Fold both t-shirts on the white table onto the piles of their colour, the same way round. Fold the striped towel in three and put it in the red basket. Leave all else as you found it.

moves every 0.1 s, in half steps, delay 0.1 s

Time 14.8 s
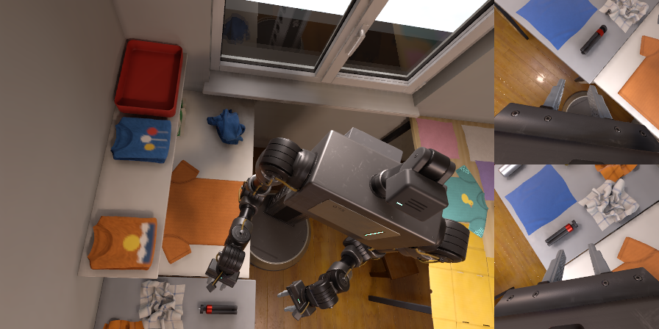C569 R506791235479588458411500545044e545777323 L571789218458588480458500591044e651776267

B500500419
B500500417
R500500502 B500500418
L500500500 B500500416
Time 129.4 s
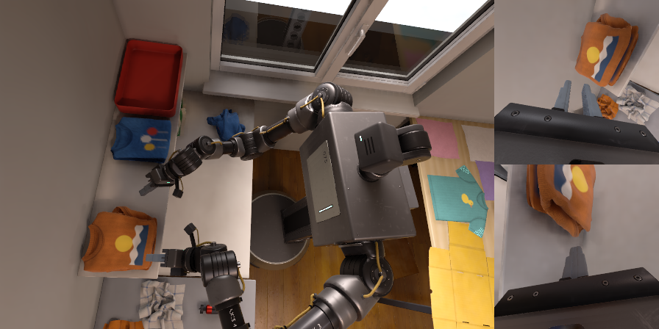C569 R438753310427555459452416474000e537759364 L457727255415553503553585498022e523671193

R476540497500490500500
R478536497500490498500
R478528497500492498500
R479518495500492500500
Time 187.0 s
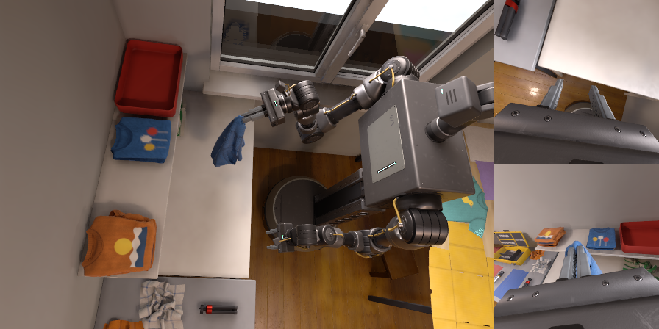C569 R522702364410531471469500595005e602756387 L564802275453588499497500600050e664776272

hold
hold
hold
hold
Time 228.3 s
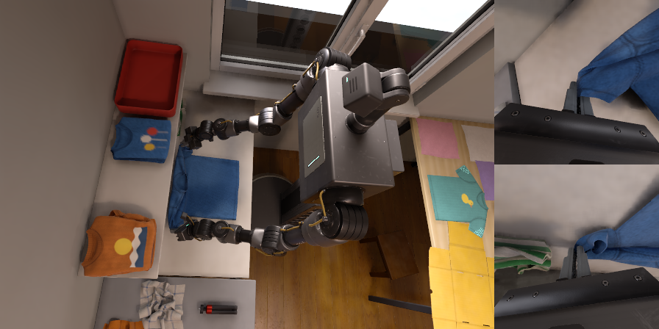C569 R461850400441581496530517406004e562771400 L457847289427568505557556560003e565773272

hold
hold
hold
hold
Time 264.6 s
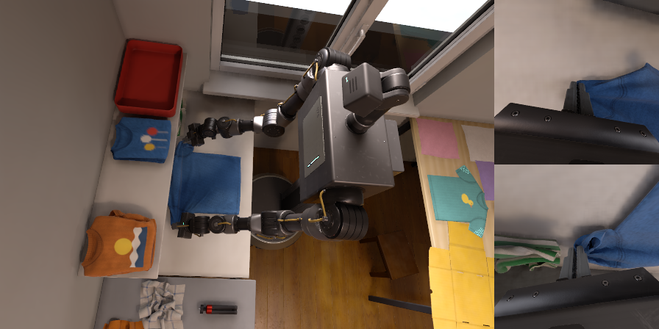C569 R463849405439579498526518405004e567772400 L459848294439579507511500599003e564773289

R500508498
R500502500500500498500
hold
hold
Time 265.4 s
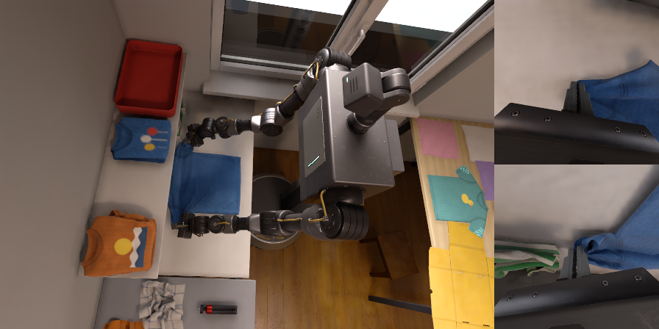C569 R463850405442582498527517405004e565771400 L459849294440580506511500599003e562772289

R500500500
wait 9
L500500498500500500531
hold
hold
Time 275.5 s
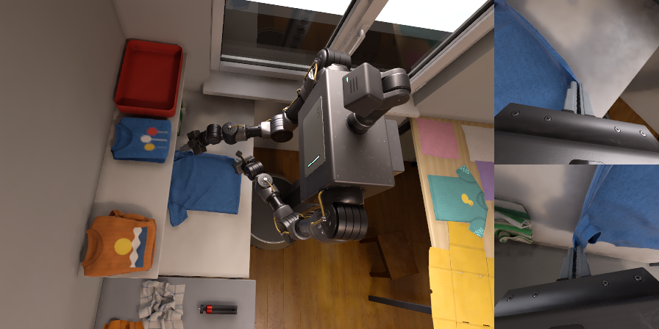C569 R463834385430570488540525412004e576774395 L532843379468580551585500552003e584777285

R499498440504480501500 L500498473504498501500
R500502438504480501500e488496499 L497498475
R499508440504482501500e484496500 L497504475502498502500
R498510444504482501500e480494498 L499506477503500503500
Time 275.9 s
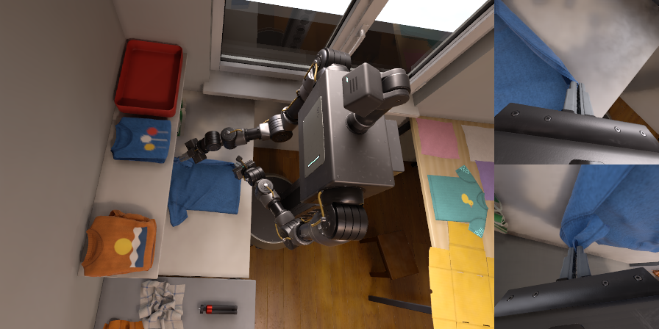C569 R462834372431569480552529419004e574774394 L532842373467578553585500553003e586777279

R498514446502482500500e477494501 L499510477
R499520451502484500500e475494503 L499510477502498500500
R500526455504486501500e472494504 L500512480504498501500
R501526461502488500500e473492502 L500514484503498503500
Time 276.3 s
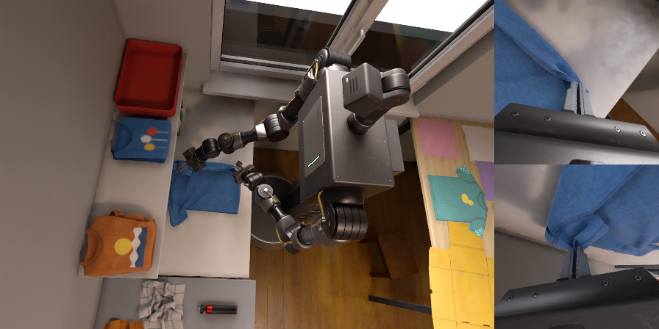C569 R462838361433570474561531427004e570772394 L532844369466577554585500553003e587777275

R501528469502490500500e470490504 L499516487
R499534475502492500500e466488505 L500518490502500502500
R499536485502494500500e467488501 L499518494503498503500
R500534490500496500500e469488499 L499520494
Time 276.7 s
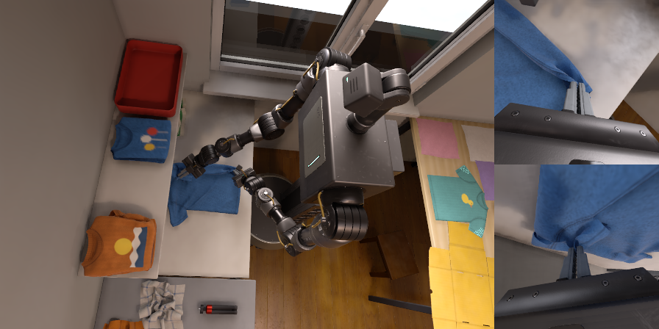C569 R462845355435570471565533432004e563770395 L532848366464575555584501554003e587777273

R501520494e482492500 L500510498
Re493496503
hold
hold
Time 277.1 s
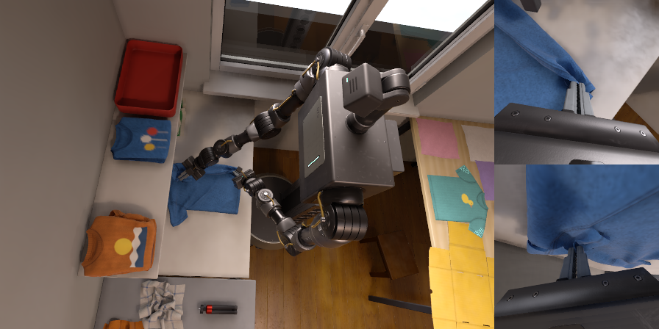C569 R462848354435570470566532432004e559769395 L532850365464575555584500555003e588777274

R500502498 L499502494
R499504496 L499502487
R499504494 L499502485
R499504494 L499502487
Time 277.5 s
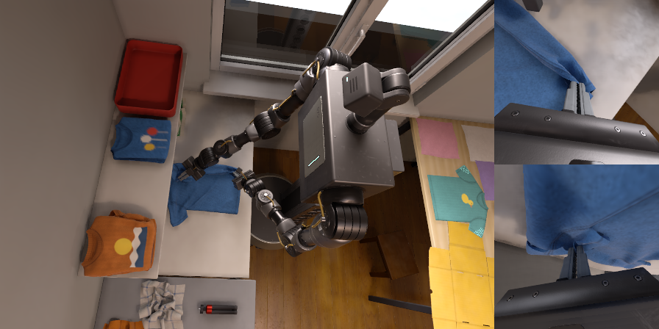C569 R462849353435570470566532432004e558768394 L532850364464575556584500554003e588777273

L500502492
R500500500
hold
hold
hold
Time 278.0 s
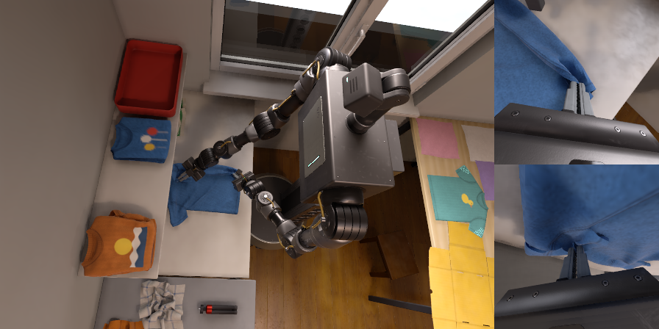C569 R462849353435570470566532432004e558768394 L532850363464575555584500555003e588777271

R500500500500500500524 L500500500500500500529
hold
hold
hold
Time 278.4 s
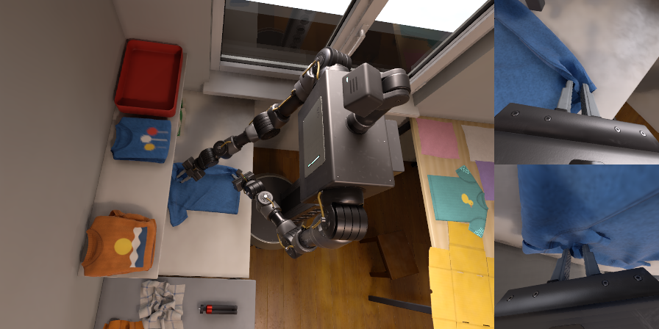C569 R462849353435570470566532432028e558768394 L532850363464575555584500555024e588777271

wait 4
R500498500 L500498498
R502482498500500502500 L501482496
R506464499 L503464495500498500500
R510454500500500502500 L504454493
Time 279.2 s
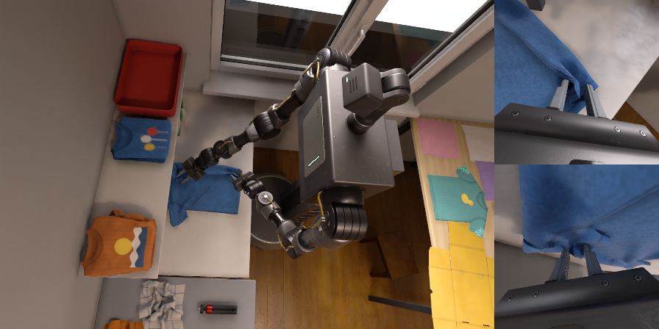C569 R462848353435569470566533432028e559769394 L532849362464575555584500555032e588777270

R514452501 L503456488500496500500
R520460502500498500500 L496464481500488500500
R526470504502498500500 L486474470500482498500
R535476508504498499500e543514520 L476478454498478498500
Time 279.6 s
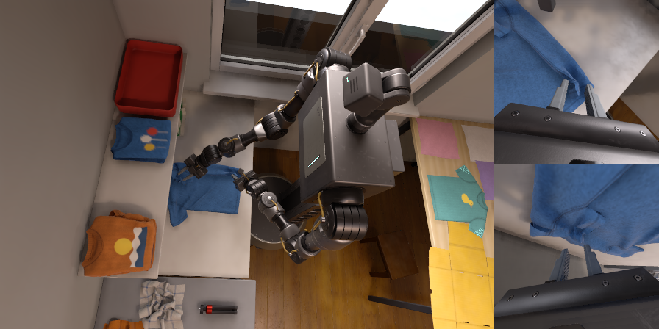C569 R465838353434569469566533432028e568772396 L532840359461575554581500558032e592776266

R542478512504498499500 L469478440497476497500
R546480514502498498500 L461480428498476498500e502492464
R548482515502496498500 L453482418498476498500e496490456
R541486511505496497500 L446484414498476498500
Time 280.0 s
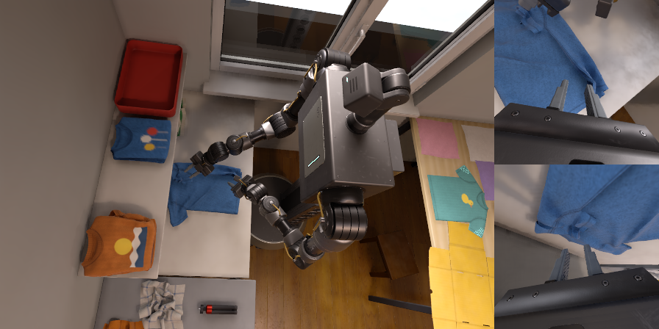C569 R474833355435570470567534434028e579775401 L525835347454576546570499571032e594775260

R533490509 L441486415498476498500
R517494506 L441488417496478499500
R505498503 L440490421496478499500
L438492431498476498500
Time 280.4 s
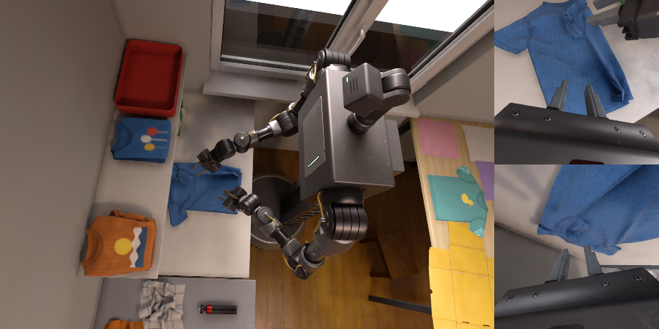C569 R481831357437572471569535436028e586776403 L513832329449578536557500582032e592773252

R500500500 L439496441498476498500
L437502451497480497500
L435506459498482498500
L428510463499482496500
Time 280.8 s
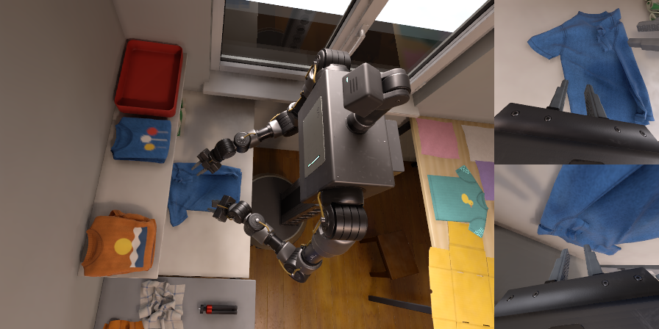C569 R481831358437572471569534436028e586776403 L500831316445579526543500591032e587773251

L425516467499484496500
L419518469499484496500
L416522471499484496500
L414522472498484498500
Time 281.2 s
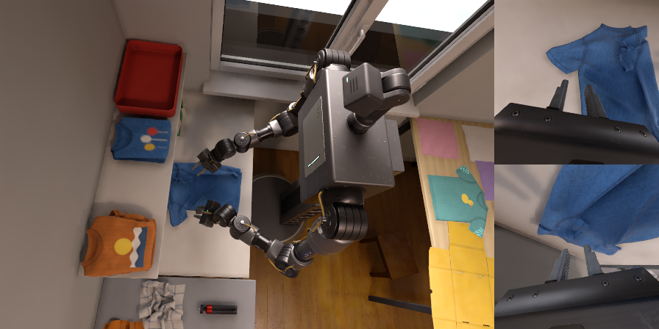C569 R481831358437572471569534436028e586776403 L484835308444581518531499595032e577773255

L418524473498484498500
L425522477499484496500
L431520480499484496500
L441516481497484495500
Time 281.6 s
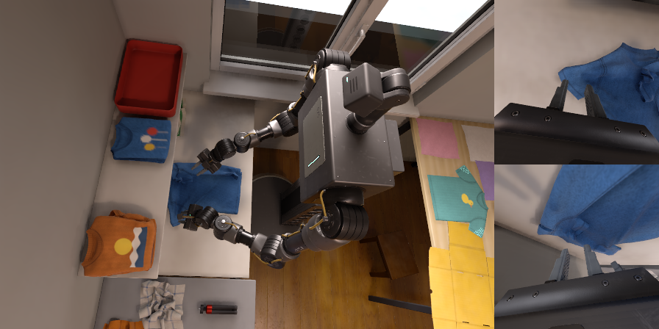C569 R481831358437572471569534436028e586776403 L466840303445583511519499598032e563771263

L451514483498484498500
L472508490498490498500
hold
hold
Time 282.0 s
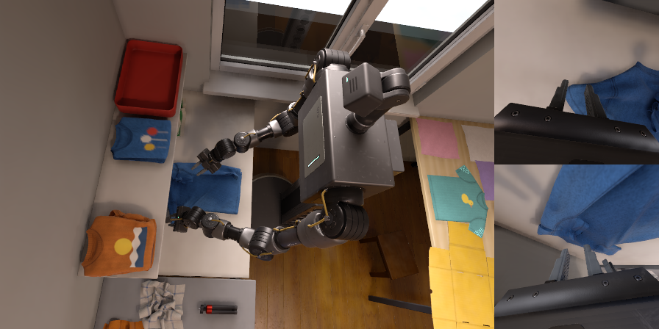C569 R481831358437572471569534436028e586776403 L456843299446584505509500600032e552768270

L502498500
hold
R500500498502498500500
R503502497506494501500
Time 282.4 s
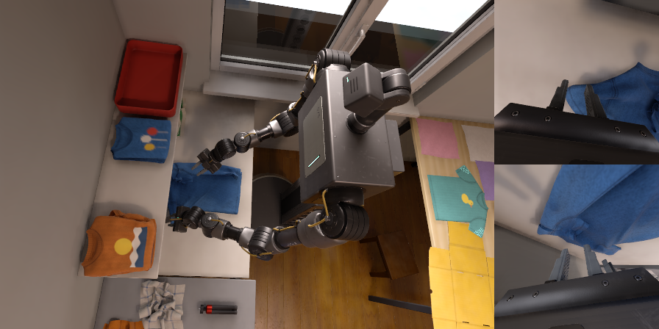C569 R481831357437572471569534436028e586776403 L456843299446584505509500600032e552768270

R508502492510488502500
R511504486513480505500e502500498
R515506481519474506500e506500493
R520508476523468509500e505502495
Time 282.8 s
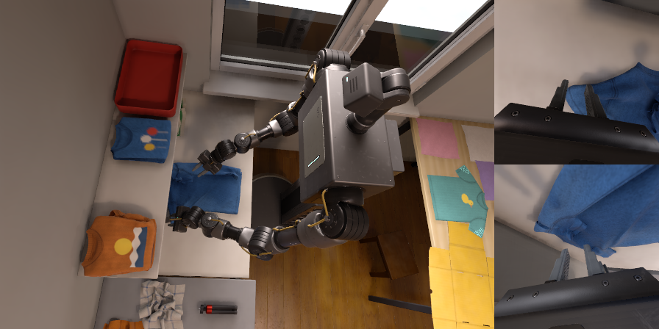C569 R482831356438573470573540445028e586776404 L455843299446584505509500600032e552768270

R525508471526460510500e507502497
R527508469530456513500e507500497
R530508466532452513500e507500495
R535512463535444516500e507500495
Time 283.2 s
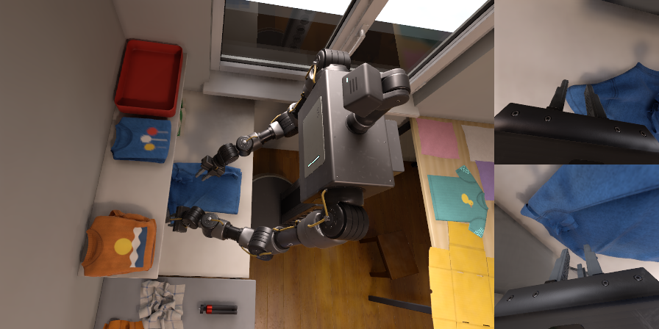C569 R487833350441574468581554476028e587777403 L455843299446584505509500600032e552768269

R537512461537440519500e507500495
R542512460539436519500e510500494
R544512459539436519500e510500494
R547512457538432523500e510500494
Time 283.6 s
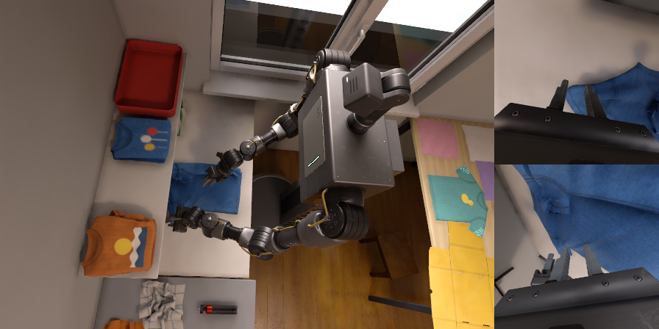C569 R495836342446576464572564527028e589777402 L455843299446584505509500600032e552768270

R546512459537430525500e509500496
R548510460537428525500e510500494
R548510460537428525500e510500494
R550508460535428526500e510500494
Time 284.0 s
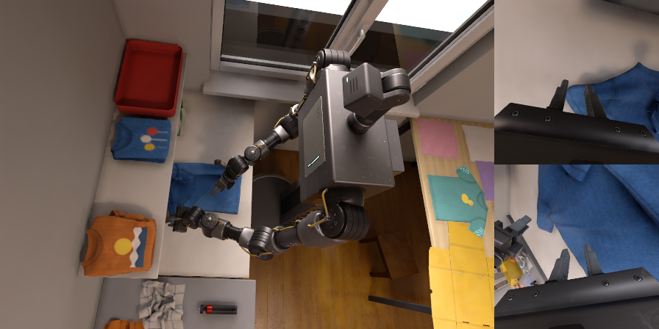C569 R505838333453578460534558574028e591777401 L456843299446584505509500600032e552768270

R549510464533430526500e509500496
R549508466531432525500e509500496
R546508467529434525500e510500494
R543506471525440524500e509500496
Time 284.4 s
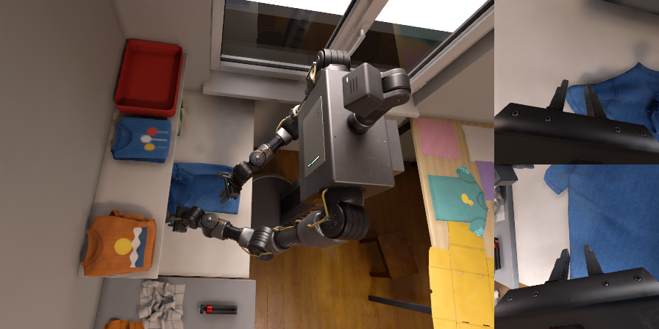C569 R516840324459581457479538590028e593777400 L455843299446584505509500600032e552768270

R541506474522444521500e507500495
R536506477520448519500e507500495
R533504481516454518500e505500495
R530504484515460516500e507500497
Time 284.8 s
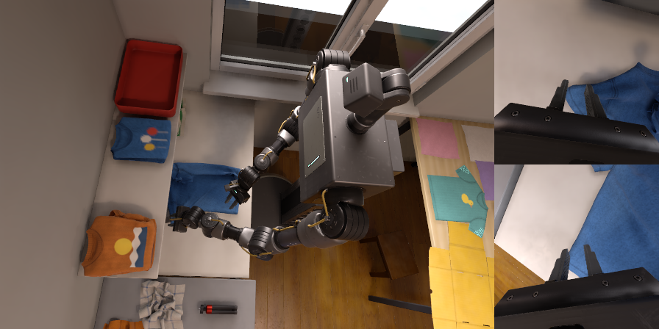C569 R524841319465582455439516577028e595777399 L455843299446584505509500600032e552768270

R526502485511468513500e504500499
R519502488508476510500e502500498
R512502492506482508500e502500498
R507500495503488503500e502500498
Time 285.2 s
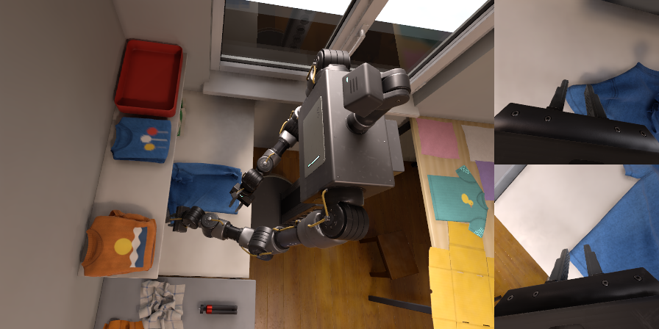C569 R530842315468583454420503560028e596777398 L456843299446584505509500600032e552768270

R502500498502496500500
hold
hold
R500512498500500500503 L500512500
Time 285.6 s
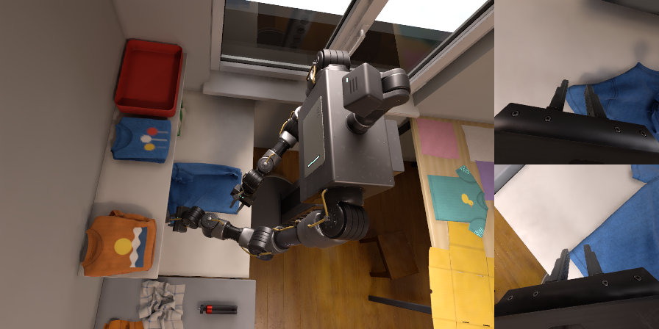C569 R531842315469583454417500556028e596777398 L455843299446584505509500600032e552768270

R501526496 L502524500
R499534494 L502532500
R499536494 L500534498
R499534494 L500532500
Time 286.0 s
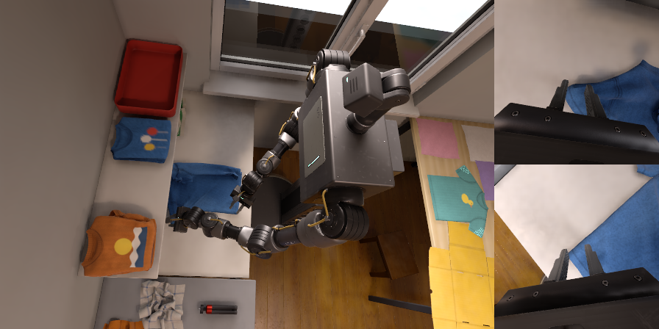C569 R531847314469583454417500556031e595776396 L456847299446584505509500600032e551768271

R499530496 L502526500
R500518498 L502516500
hold
R502504500500500500500 L502502500
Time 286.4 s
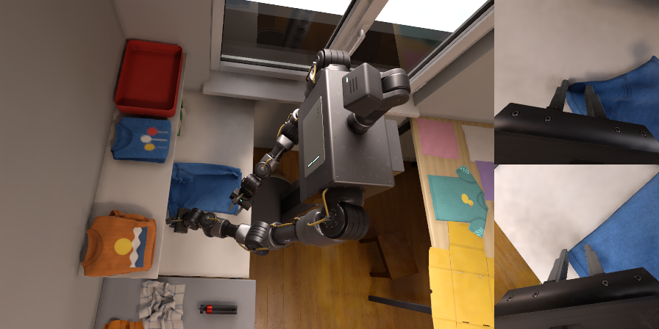C569 R530853313469583454417500556031e592776394 L456853299446584505509500600032e549767274

hold
R502504500500500500490 L500502500500500500490
R500504502 L502502502
R497504503 L501502504
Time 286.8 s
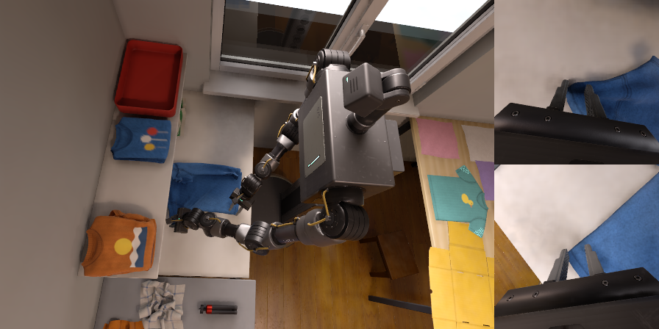C569 R530853313468583453417500556031e593776394 L456853299446584505509500600025e549767274

R495504503 L501502504500500500497
R497504503
hold
hold
hold
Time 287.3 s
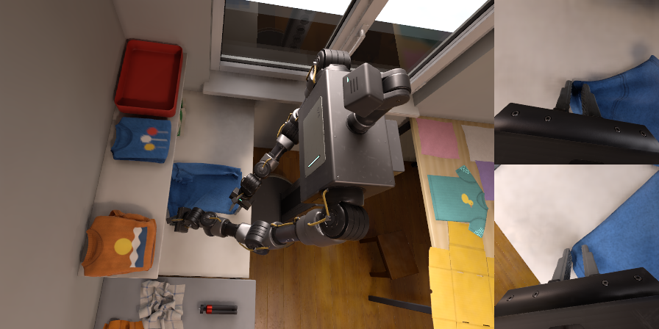C569 R530853313468582453417500556021e592776394 L456853300446584505509500600019e549767275

hold
R497504503502500498490 L499502504500500498490
R495504505 L501502506
R495504505 L501502506500500500500
R497504505500500500500
R500504502500500500497
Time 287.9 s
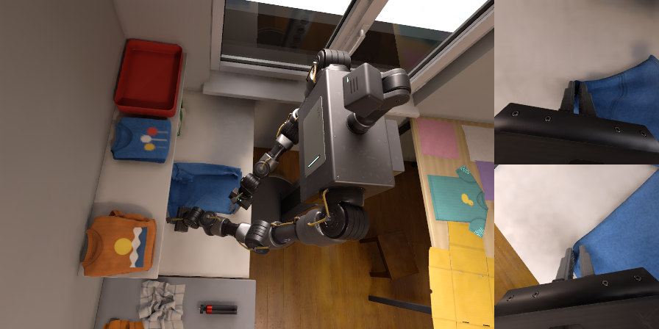C569 R529853314469583454417500556012e592776394 L456853301446584505509500600010e549767275

hold
R500504502500500500503
L500502502500500500504
hold
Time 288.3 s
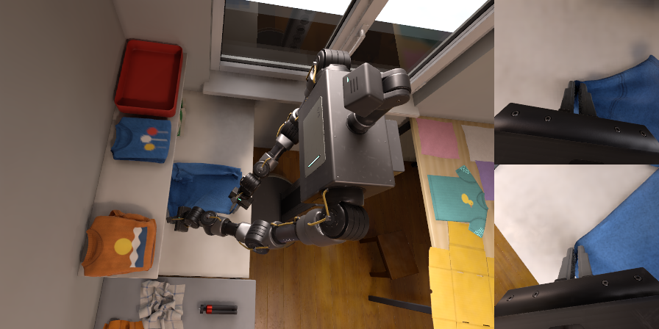C569 R529853314468583453417500556008e592776394 L456853301446584504509500600009e549767275

hold
L500502500500500498497
hold
hold
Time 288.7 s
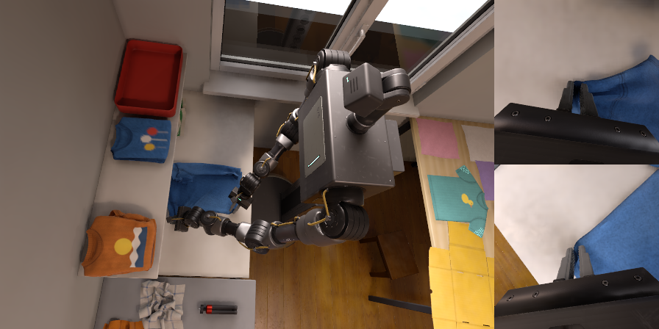C569 R529853314468582453417500556010e592776394 L456853301446584504509500600013e549767275

hold
hold
R497504503502500498495 L499502504500500500495
R495504505502500498495 L501502506500500500495
R495504505500500500495
